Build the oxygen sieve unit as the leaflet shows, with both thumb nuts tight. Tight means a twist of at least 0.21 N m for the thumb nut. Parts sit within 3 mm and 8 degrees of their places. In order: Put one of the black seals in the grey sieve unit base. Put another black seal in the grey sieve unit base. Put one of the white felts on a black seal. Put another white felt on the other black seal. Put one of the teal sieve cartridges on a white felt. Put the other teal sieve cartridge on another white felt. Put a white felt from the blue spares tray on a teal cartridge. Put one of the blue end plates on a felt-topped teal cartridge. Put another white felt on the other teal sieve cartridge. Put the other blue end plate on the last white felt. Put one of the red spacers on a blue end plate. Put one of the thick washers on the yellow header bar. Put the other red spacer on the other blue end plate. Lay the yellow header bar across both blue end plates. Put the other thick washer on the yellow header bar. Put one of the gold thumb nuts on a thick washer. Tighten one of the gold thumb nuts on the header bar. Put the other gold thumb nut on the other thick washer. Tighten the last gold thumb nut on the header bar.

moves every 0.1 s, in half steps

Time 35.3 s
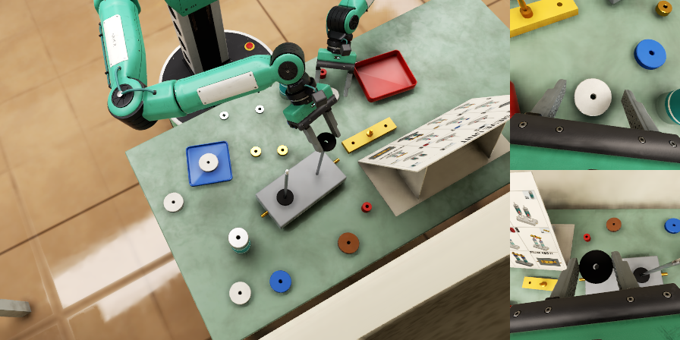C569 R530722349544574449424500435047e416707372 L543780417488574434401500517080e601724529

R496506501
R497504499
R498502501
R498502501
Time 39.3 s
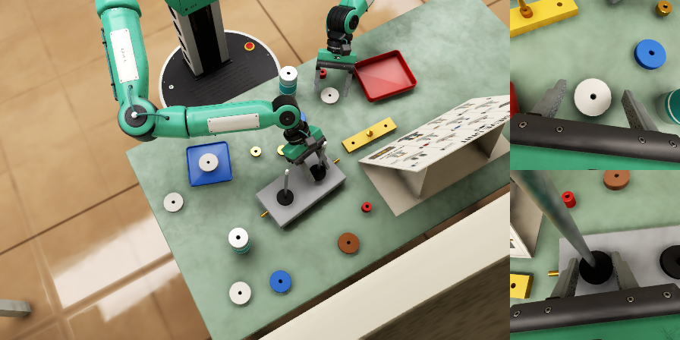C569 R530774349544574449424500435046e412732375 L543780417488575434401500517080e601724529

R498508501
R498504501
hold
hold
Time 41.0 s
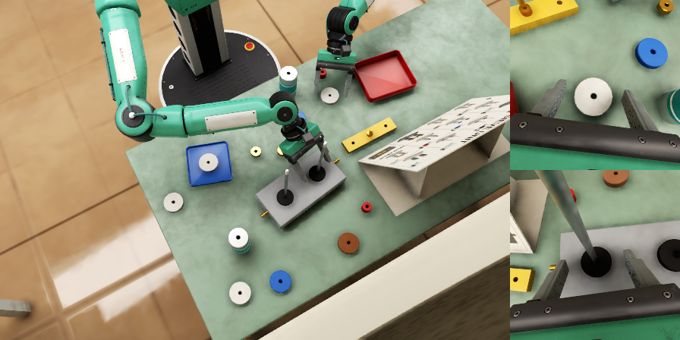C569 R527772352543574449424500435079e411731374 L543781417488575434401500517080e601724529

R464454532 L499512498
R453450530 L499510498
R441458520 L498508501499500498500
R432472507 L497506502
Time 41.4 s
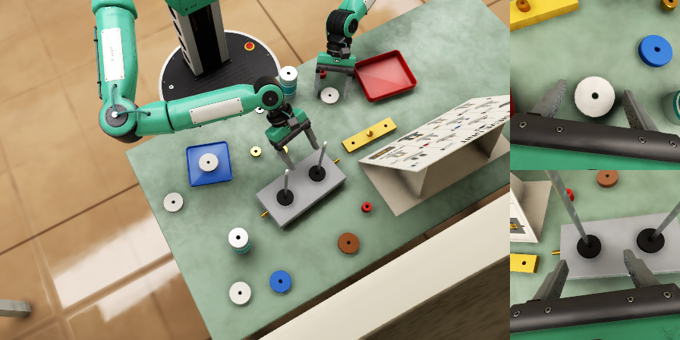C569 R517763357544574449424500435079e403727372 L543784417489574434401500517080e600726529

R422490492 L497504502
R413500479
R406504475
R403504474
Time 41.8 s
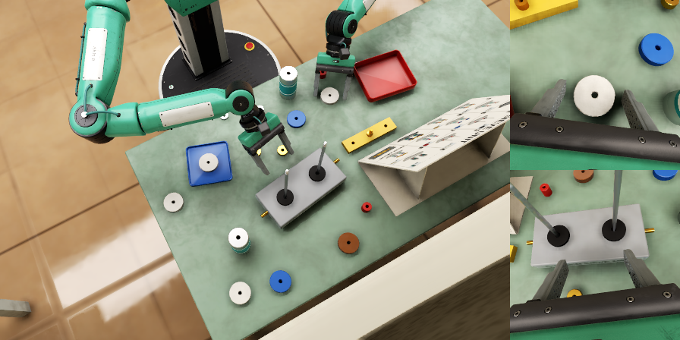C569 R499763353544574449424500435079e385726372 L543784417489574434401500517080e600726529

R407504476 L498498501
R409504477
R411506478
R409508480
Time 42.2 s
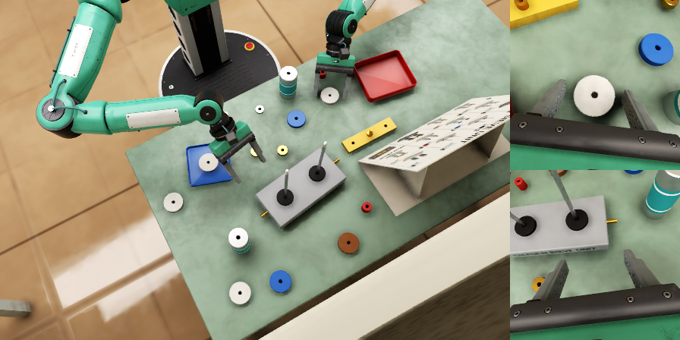C569 R482764349544574449424500435079e365724375 L543784417489574434401500517080e600726529

R407504481
R406500479
R405502477
R404506480
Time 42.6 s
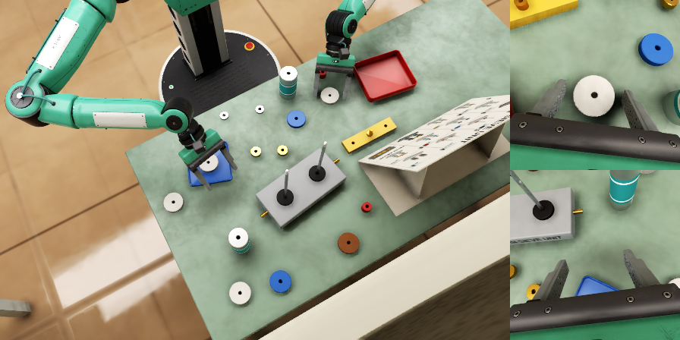C569 R460765344544574449424500435079e346721383 L543784417489574434401500517080e600726529

R404506480
R404502480
R409504480
R414508476
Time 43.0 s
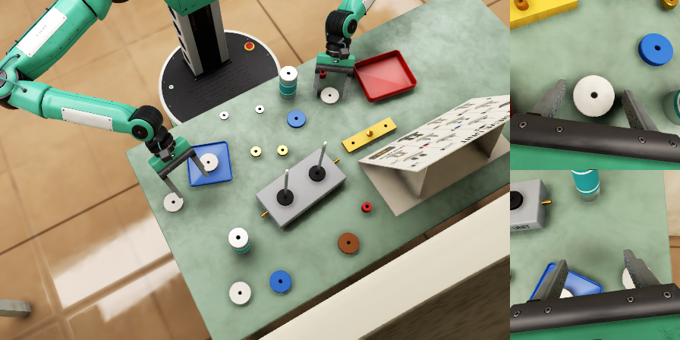C569 R440766339544574449424500435079e329717394 L543784417489574434401500517080e600726529

R423520472
R435532472
R451538478
R466538482
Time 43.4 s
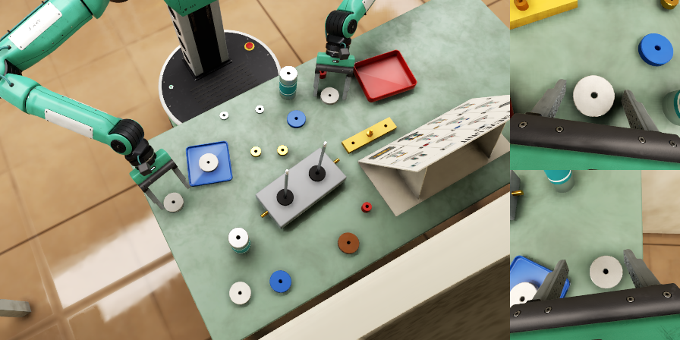C569 R428772334544574449424500435079e321715401 L543784417489574434401500517080e600726529

R478536489
R488530493
R496522501
R499514503
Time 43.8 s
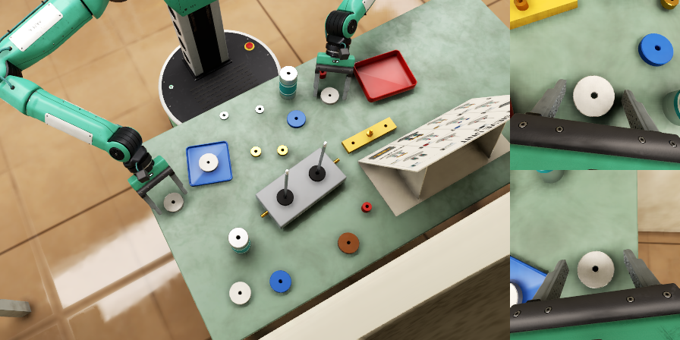C569 R425780332543574449424500435079e321716402 L543784417489574434401500517080e600726529

hold
hold
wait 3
R502498503
hold
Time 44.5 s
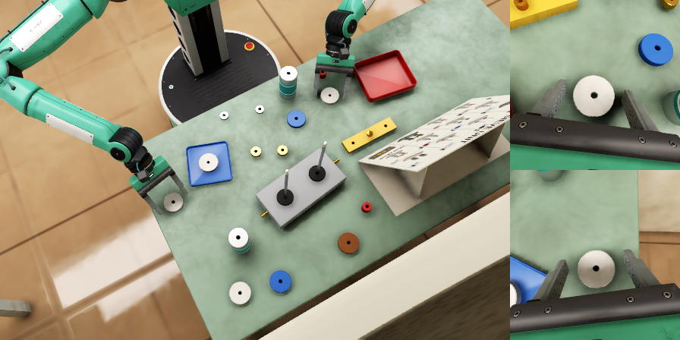C569 R425780332543574449424500435079e321716401 L543784417489574434401500517080e600726529

R502498503
hold
hold
R498500501 L501498502500500500460
R498504501 L501498502500500500460
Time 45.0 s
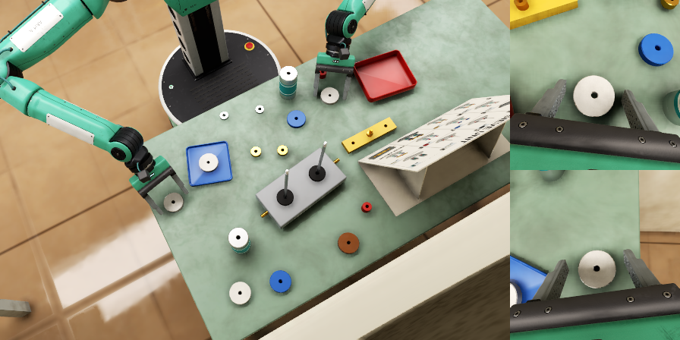C569 R426780332543574449424500435079e321716401 L543784417489574434401500517071e600726529

R499508503 L498500501500500500460
R502512503 L498500501500500500460
R501512504 L499498503500500500490
R499510503 L501498502500500500490
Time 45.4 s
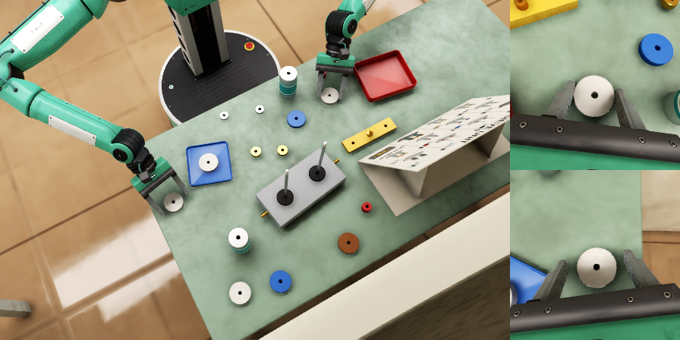C569 R426783333543574449424500435079e322717401 L543784417489574434401500517057e600726529

R499506503 L501498502500500500490
R501504502
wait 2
R498498501
hold
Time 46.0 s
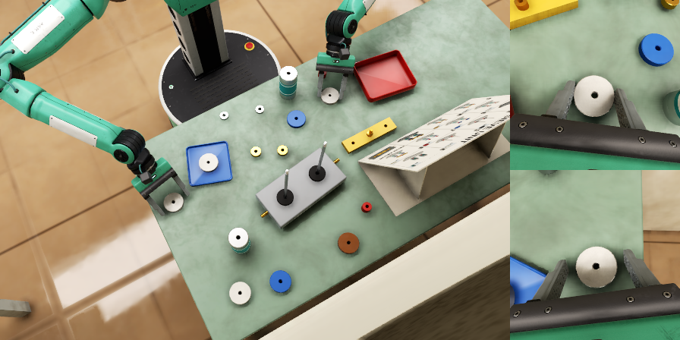C569 R426784333543574449424500435079e322717401 L543784417489575434401500517057e600726529

hold
hold
R501498502500500500460 L498492501
R501498502500500500460 L500480500
R499498503500500500460 L500464500
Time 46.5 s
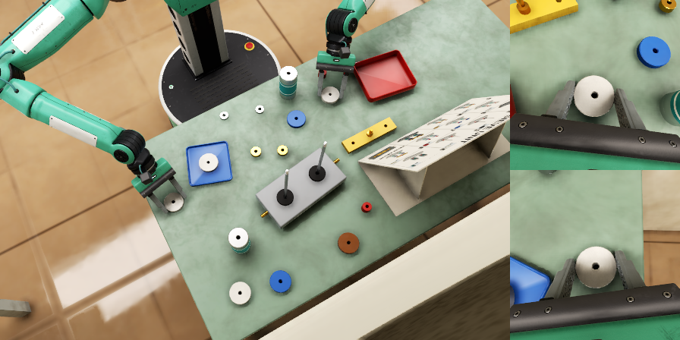C569 R426784333543574449424500435057e322717401 L543783417489574434401500517057e600725529

R499498503500500500490 L499450503
R499498503500500500490 L499434503
R501498502500500500490 L499420503
L498414497
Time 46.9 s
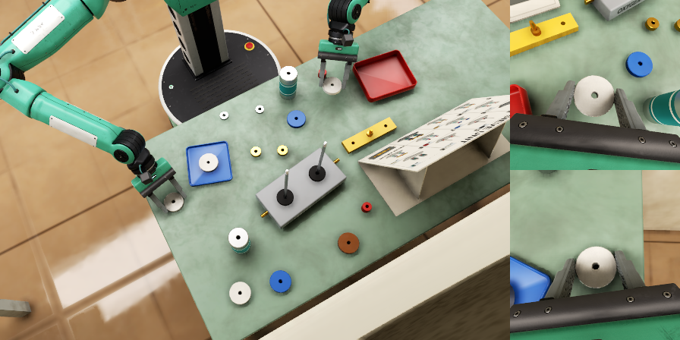C569 R426784333543574449424500435056e322717401 L543767417489574434401500517057e601720530

R498496501 L496416491
L495420482500498500500e503466472
Re504496495 L494424473500496500500e500466461
L489430462500494500500
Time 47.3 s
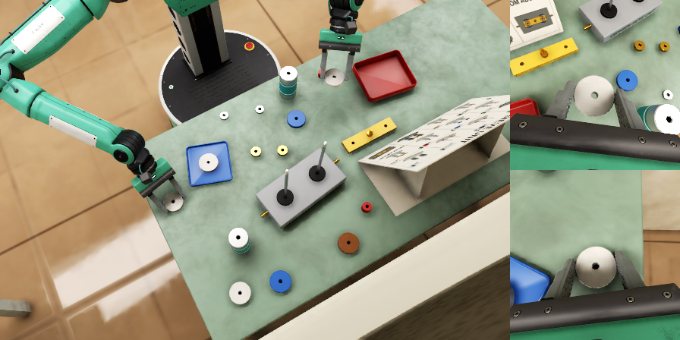C569 R426784333543574449424500435056e322717401 L542753413490575434401500515057e602713525

L484436451500492500500
L482442442500492500500
L482440437497492499500
R501498502 L481442440497490499500
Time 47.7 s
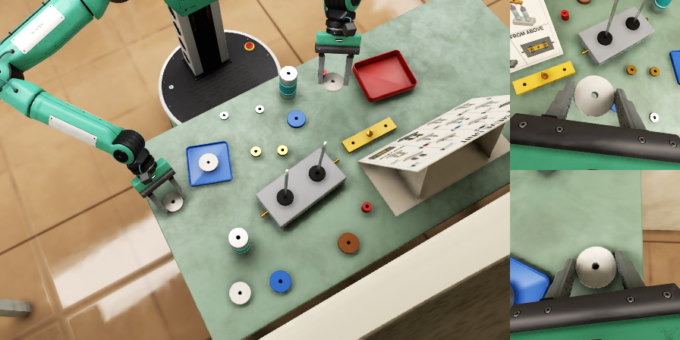C569 R426784332543574449424500435056e322716401 L539740401494575434400500510057e600708510

L481442443500490500500
L481440443500492500500
L482438442497492499500
L484440441497490499500
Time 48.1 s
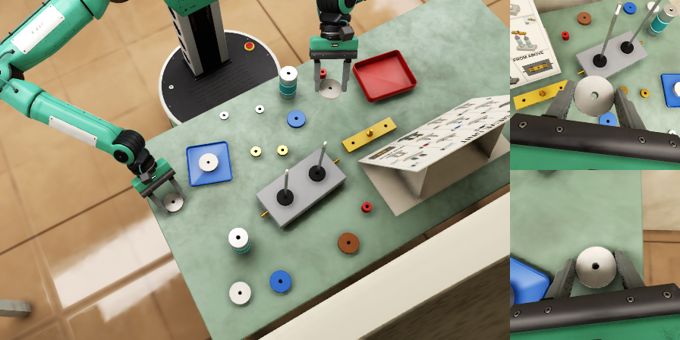C569 R426784332543574449424500435056e322717401 L534726387499574433400500502057e595702495

L485442438500490500500
L484450434500492500500
L485460431500494500500
L487470427497494499500
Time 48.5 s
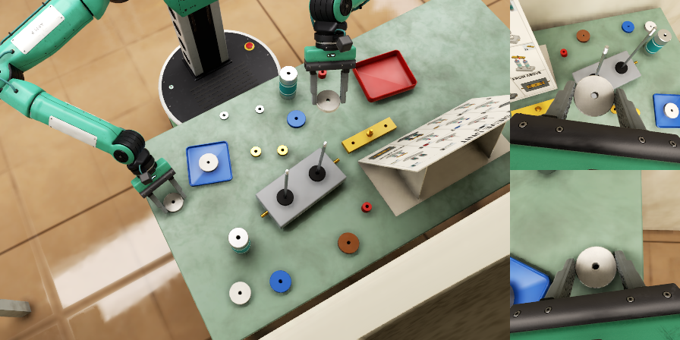C569 R426784332543574449424500435056e322716401 L531717372502575434400500497057e588696481

L488478426497492499500
L491488426
L492496428500496500500
L496502437500496500500
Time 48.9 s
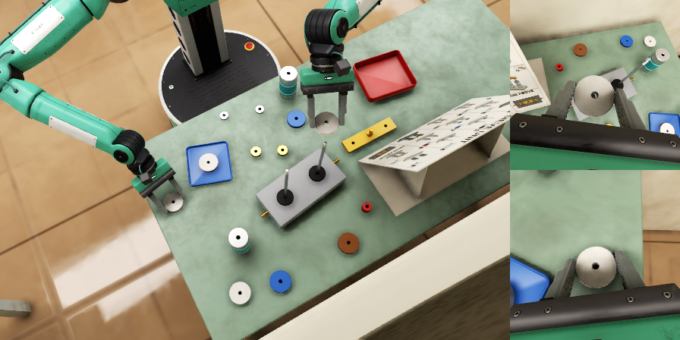C569 R426784332543574449424500435056e322716401 L528715356505575434400500493057e579694468

L495504450497496499500
L497510471
L501518487
L502518496
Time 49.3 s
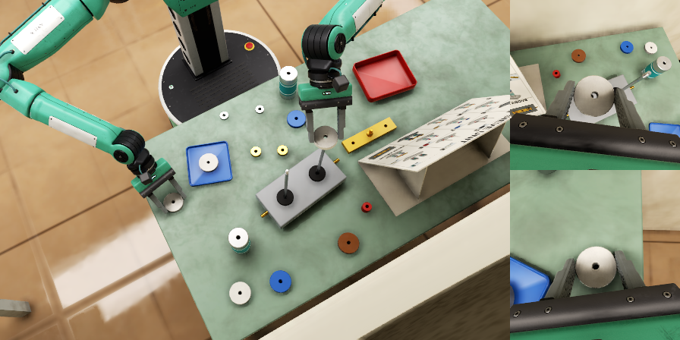C569 R426784332543574449424500435056e322716401 L528718350506574433400500491057e574695463

L500514500
L499508503
hold
hold
hold
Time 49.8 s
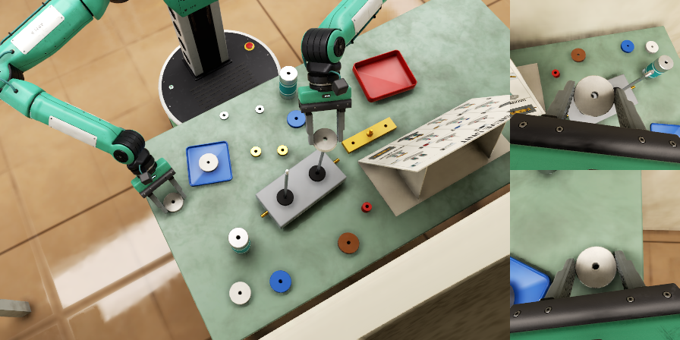C569 R426784332543574449424500435056e322716401 L528720349506574433400500491057e574696463

hold
hold
L501496504
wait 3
L503500501
L504504499
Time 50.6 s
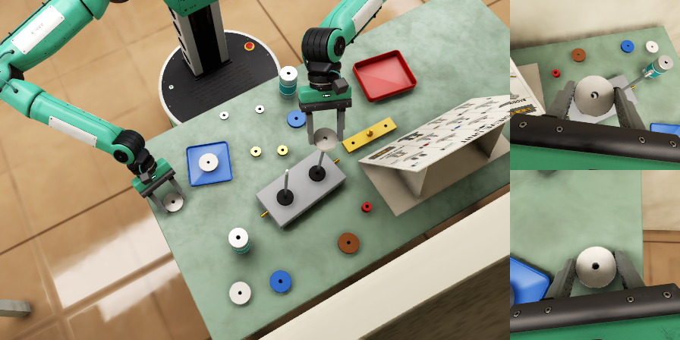C569 R426784332543574449424500435056e322716401 L528720349506574433400500491057e574696463

L506506501
L506504501
L504502502
hold
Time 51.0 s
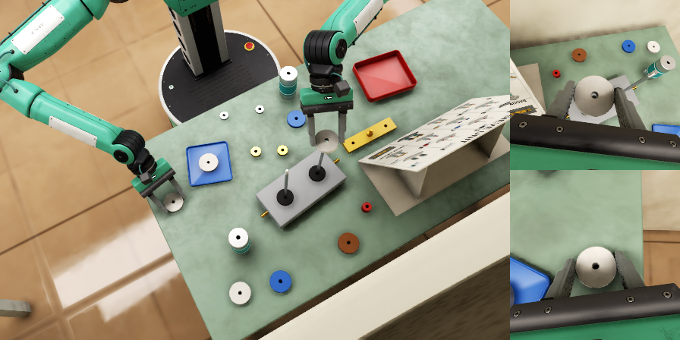C569 R426784332543574449424500435056e322716401 L529721349506574433400500491057e575697463

hold
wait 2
L498498504
hold
L498502504
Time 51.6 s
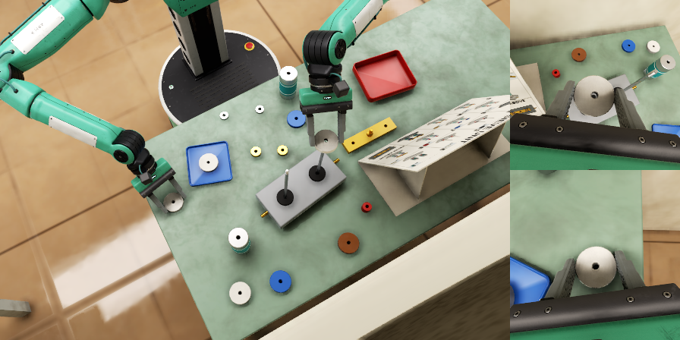C569 R426784332543574449424500435056e322716401 L528722349506574433400500491057e575697463

L501504504
L501504504
L501504504
L499504503
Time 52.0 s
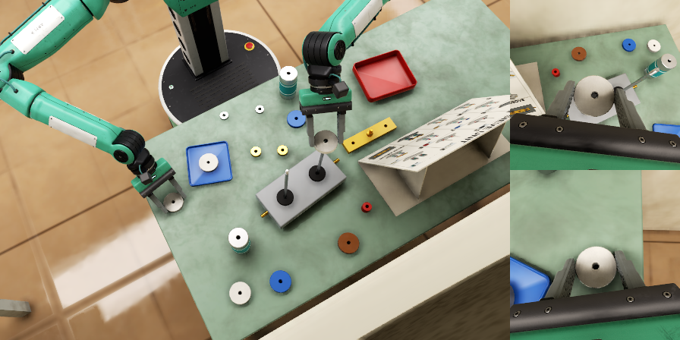C569 R426784332543574449424500435056e322716401 L528723349506574433400500491057e575697463

L499504503
L499502503
L501502502
L501504502
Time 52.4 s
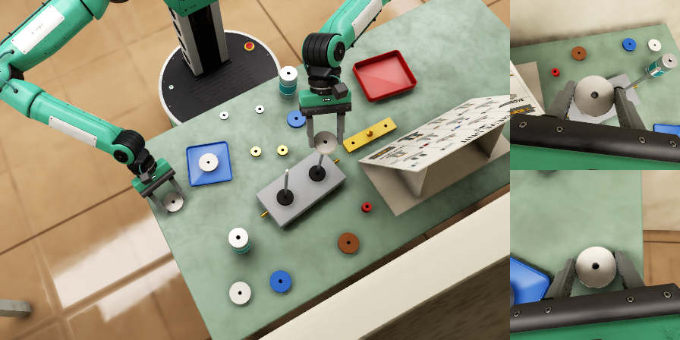C569 R426784332543574449424500435056e322716401 L528724349506574433400500491057e575698463

L501506502
L501504502
L501504502
L501504504
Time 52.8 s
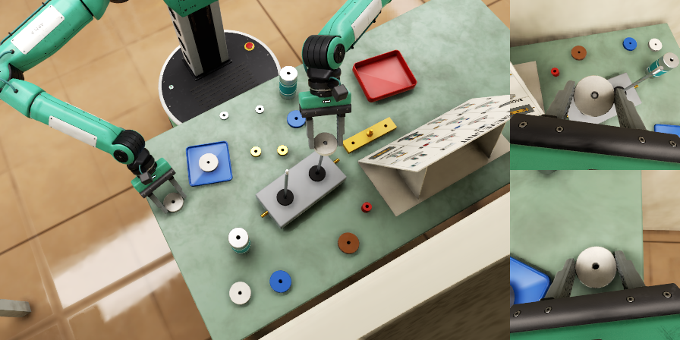C569 R426784332543574449424500435056e322716401 L528725349506574433400500491057e575699463

L501504504
L501502504
L499502503
hold
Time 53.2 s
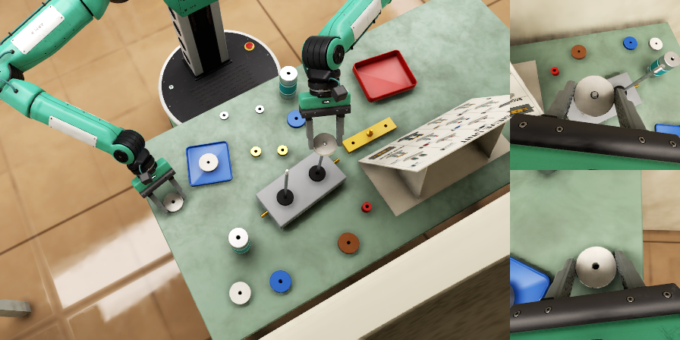C569 R426784332543574449424500435056e322716401 L528726349506574433400500491057e575699463

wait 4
L502500503
L502504503
L501510504
L499518503
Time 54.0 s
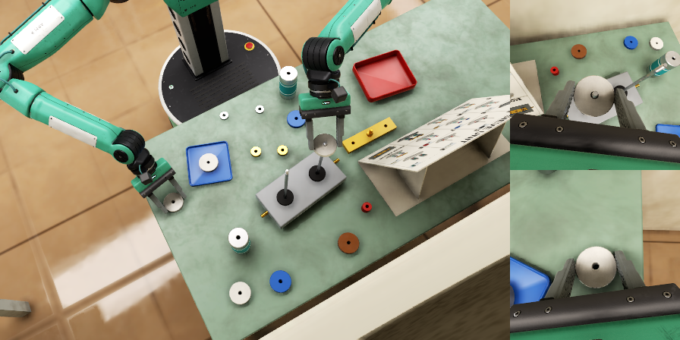C569 R426784332543574449424500435056e322716401 L528727349506574433400500491057e575700464

L501526502
L501532502
L501538504
L501542504
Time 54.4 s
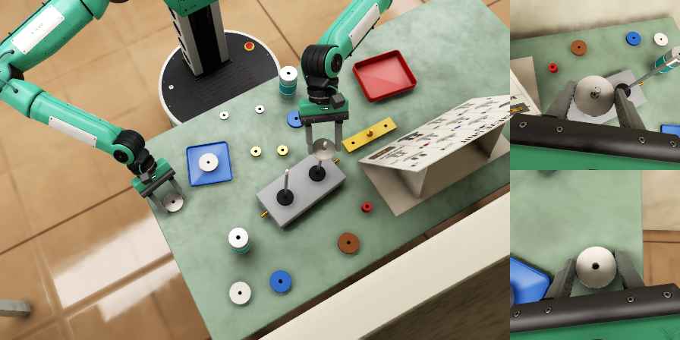C569 R426784332543574449424500435056e322716401 L528735349506574433400500491057e576703464

L499544503
L499546503
L499546503
L502544503
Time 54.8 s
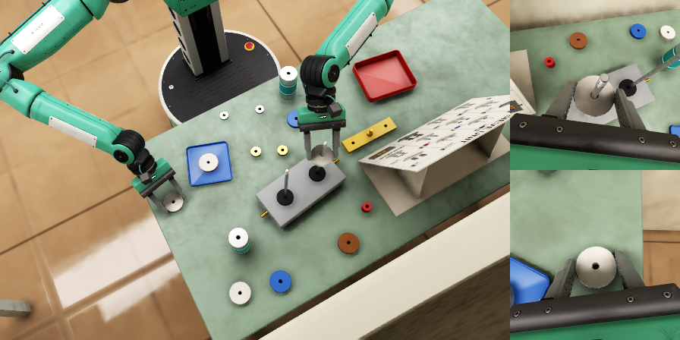C569 R426784332543574449424500435056e322716401 L528745349506574433400500492057e576708464

L502544503
L499544503
L499546503
L499544503
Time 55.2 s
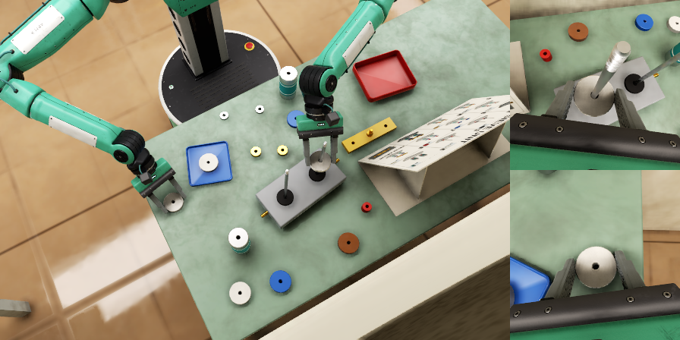C569 R426784332543574449424500435056e322716401 L528755349506574433400500491057e576713464

L499544503
L502546503
L502544503
L499540503
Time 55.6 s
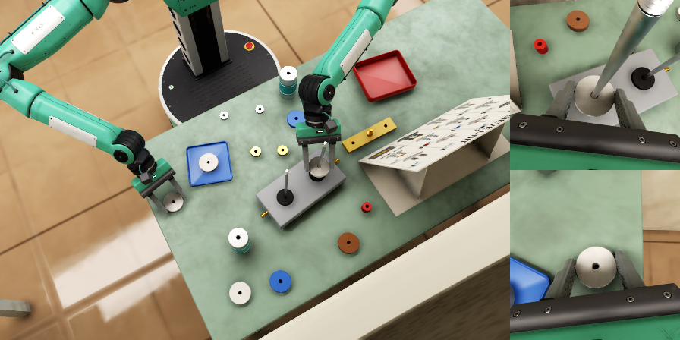C569 R426784332543574449424500435056e322716401 L528765349506574433400500491057e575719465

L499532503
L499528503
L501524502
L501518502
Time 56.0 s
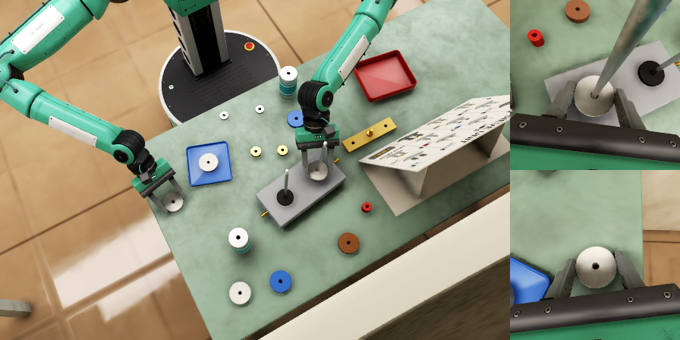C569 R426784332543574449424500435056e322716401 L528771349506574433400500491057e575722465

L501512504
L501508504
L499504503
hold
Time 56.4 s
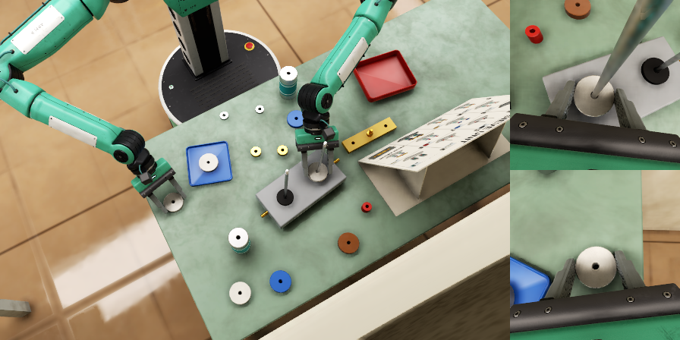C569 R426784332543574449424500435056e322716401 L528773349506574433400500491057e574723465

L499500503
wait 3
L499500503501500502521
hold
L501498502
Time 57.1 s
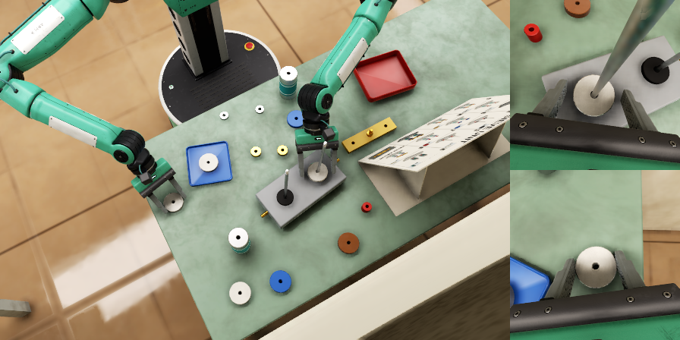C569 R426784332543574449424500435056e322716401 L528774349506574433400500491078e574723465

hold
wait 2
R499490503 L500492507
R499480503 L500484514
R499462503 L498472526
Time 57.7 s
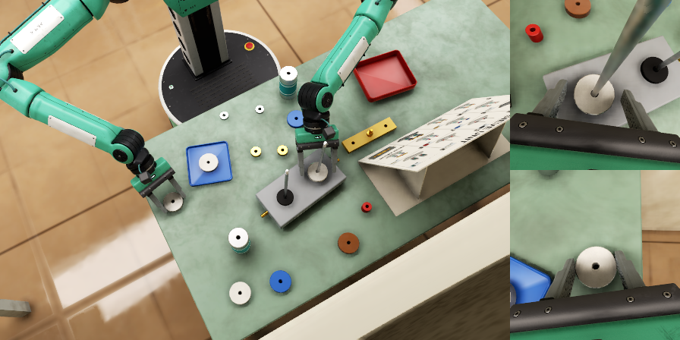C569 R426783332544574449424500435056e322716401 L528772350506574433400500491078e575723465

R499446503 L497464536
R500430500 L498452547
R503422501 L497446555
R508418502 L498446564500504500500
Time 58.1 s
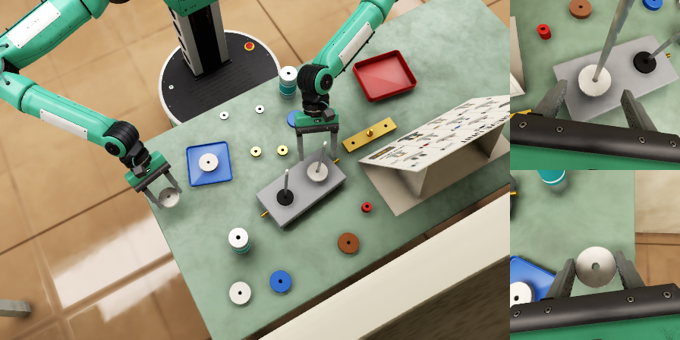C569 R426769332544574449424500435056e320713402 L528763359506574433400500491078e580718471

R516420502 L499450570500508500500
R526426502 L500458575500510500500
R537432504 L498466576500512500500
R547436505 L501474579500516500500
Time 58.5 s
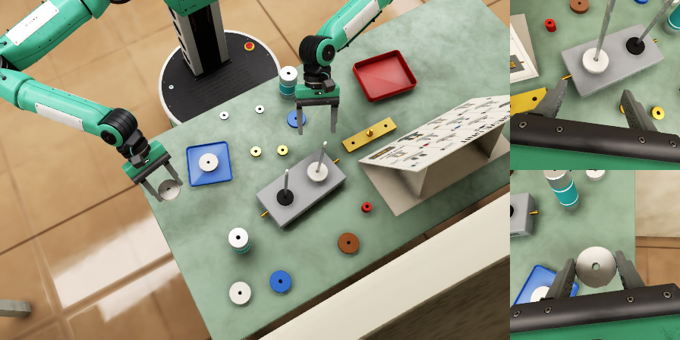C569 R430754332543574449424500435056e322711400 L527755374501574433400500498078e588713481

R555438506 L502480585502518499500
R563444508 L503484587503518501500
R568446507 L503484590501518502500
R571448505 L504484592500518500500
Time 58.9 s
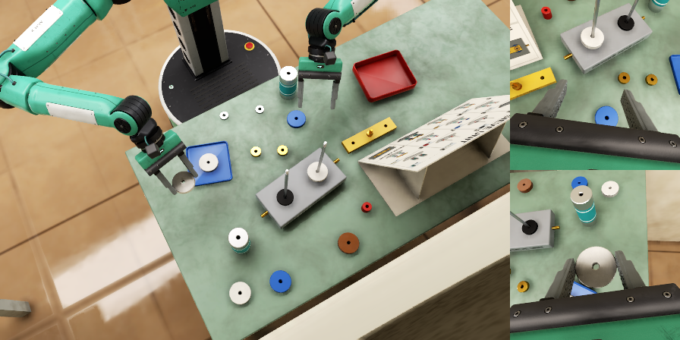C569 R443742333543574449424500435056e332712391 L528751392493575434401500511078e596711496

R571446505e567488452 L504484592500518500500
R571446505 L502486588500518500500
R571446505 L498488583500518500500
R571450505 L489494577501516502500
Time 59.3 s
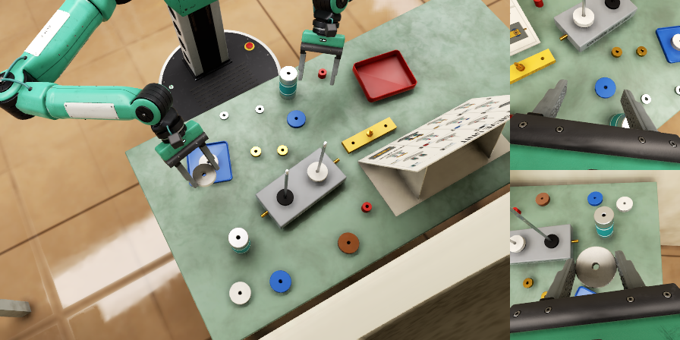C569 R458732334543574449424500435056e345709382 L528748410485574435403500524078e601709514

R574448506 L481500568501516502500
R574448506 L468510560500516500500
R574448503 L459518550500516500500
R575456500 L454524539500512500500e499508498
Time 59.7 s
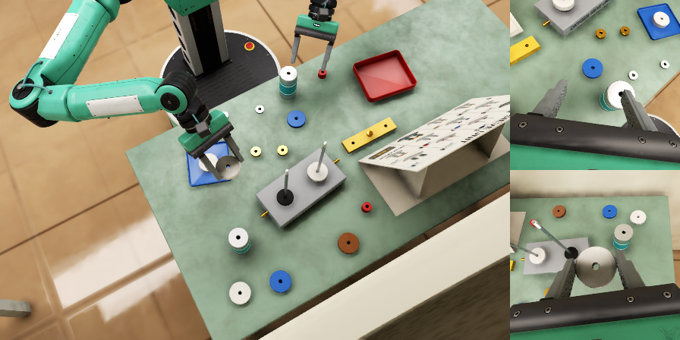C569 R472722334543574449424500435056e361705375 L523749422478574437406500533078e602710522

R575464497 L455526530500510500500
R578476498 L462522523500508500500
R578486498 L470518520501508502500
R579490495 L479510512
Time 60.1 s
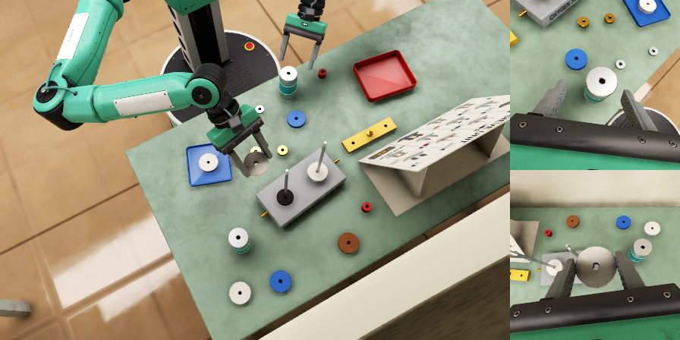C569 R491716333543575449424500435056e378702371 L515755428473574439408500540078e601713520

R572494492 L485506510500504500500
R563498493
R551502497
R532510500 L498498501
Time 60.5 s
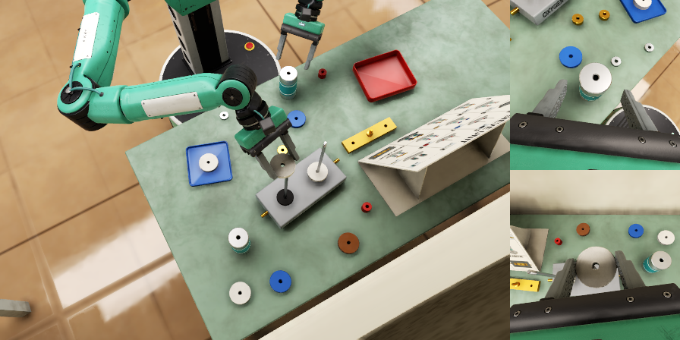C569 R505716332543574449424500435056e392701369 L513756429472574439409500542078e601714520

R517518503
R504518502
R498512501
hold
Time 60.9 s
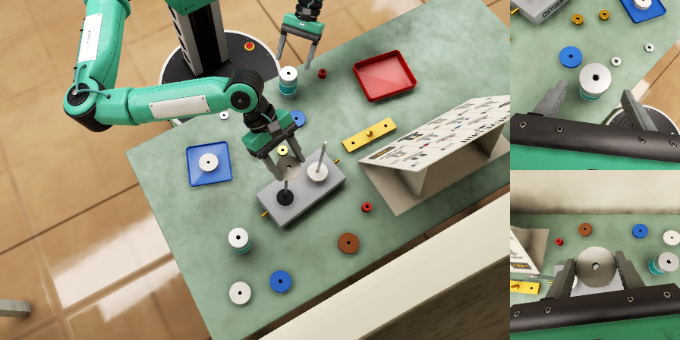C569 R507720332543574449424500435056e393702369 L513756429472574439409500542078e601714520

hold
hold
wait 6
L496500501
R497498502 L494500499
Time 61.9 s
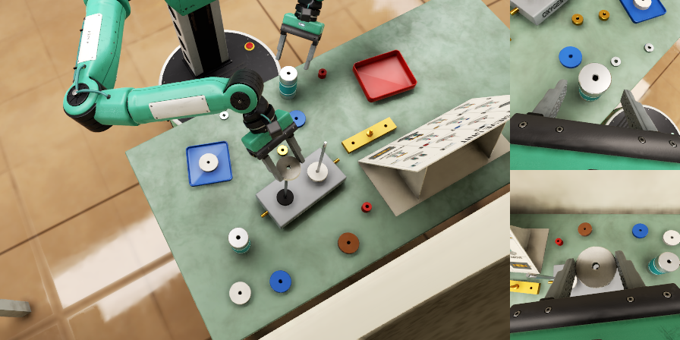C569 R507720332543574449424500435056e393702369 L513756429472574439409500542078e601714520

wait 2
R498498501
hold
R498502501
R497506502
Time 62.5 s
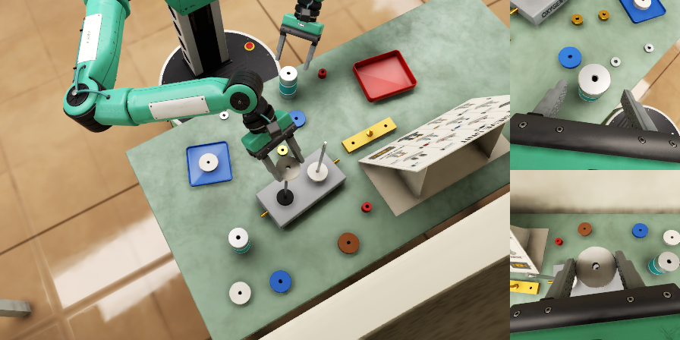C569 R507720332543574449424500435056e393703369 L512756429472574439409500542078e601714519

R495506503
R494504502
hold
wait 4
R499498503
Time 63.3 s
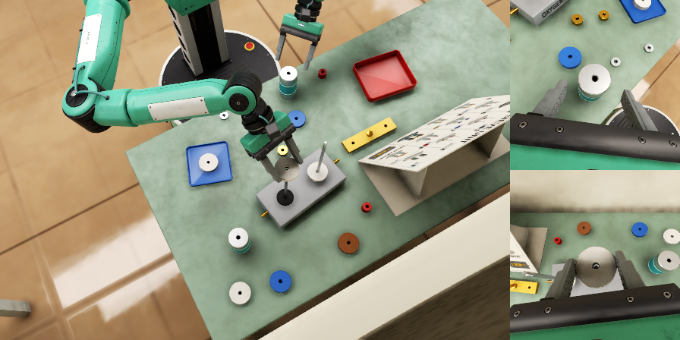C569 R506721332543574449424500435056e392703369 L512756429472574439409500542078e601714519

R501498504
R501500504
R499502503
R497504502
